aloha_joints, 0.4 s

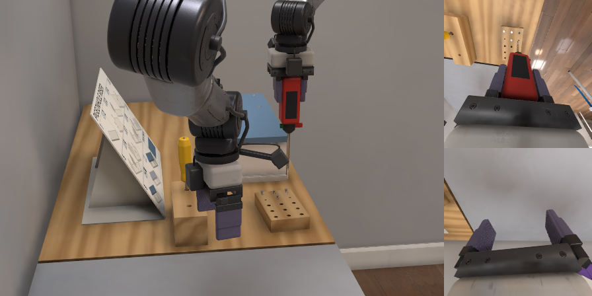R joints 11 62 -115 123 -12 -62 61, -20 -290 997, 0 0 -100, 72 -69 0, 94. L joints -36 52 -77 131 -25 -77 32, -103 201 1061, -1 1 -100, 83 56 0, 42. Torso joints 772. Base. Camera 439 -1121 1477, -45 82 -36, 88 47 -1
[-0.622, 0.902, -1.336, 2.291, -0.438, -1.342, 0.550, 0.45, 0.194, 1.074, -2.000, 2.155, -0.213, -1.089, 1.071, 1.00, 0.772, 0.000, 0.000, 0.000]

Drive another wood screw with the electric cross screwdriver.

[-0.787, 1.019, -1.432, 2.373, -0.677, -1.363, 0.680, 0.34, 0.193, 1.072, -2.000, 2.153, -0.213, -1.090, 1.072, 1.00, 0.773, 0.000, 0.000, 0.000]
